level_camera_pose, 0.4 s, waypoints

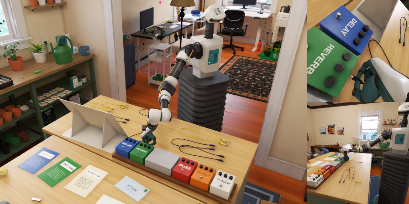R -11 1019 1297, 36 91 -21, -76 42 50, 0, tips 18 35 106, 19 56 108, 6 45 63, -10 43 56, -22 42 51. Base. Camera 1051, 0 48 88, 100 0 0
R497755574536591479424542550000t500500500i500500500m500500500r500500500l500500500 B500500500

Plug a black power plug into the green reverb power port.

R497754573536591479424542550000t501509496i501491495
